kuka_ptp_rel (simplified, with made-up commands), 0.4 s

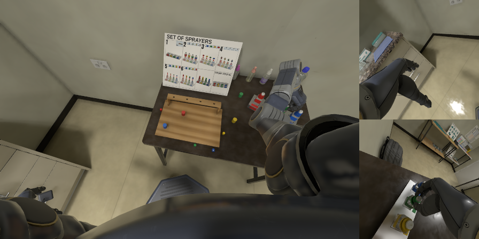R joints 40 51 10 35 -44 -85 93, 391 -658 102, 1 0 -100, -71 -70 0, 15, tips 15 34 123, 24 64 125, 6 63 124, -10 41 57, -22 41 52. L joints 49 -22 32 130 32 -79 -32, 180 430 164, 0 0 -100, -77 -64 0, 96, tips 15 12 123, 21 -106 124, 4 -106 125, -13 -107 122, -28 -104 102. Torso joints 651. Base. Camera 96 -15 743, 46 -10 -88, -21 -98 0

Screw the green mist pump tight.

R: PTP_REL {A1 0.00, A2 0.73, A3 0.14, A4 -1.30, A5 -0.16, A6 -0.35, A7 1.90}
R: GRIP(0.2)
R: SET_ring({ring_x 0.4, ring_y 1.7, ring_z -0.8})
R: SET_little({little_x -0.5, little_y 0.6, little_z -1.5})
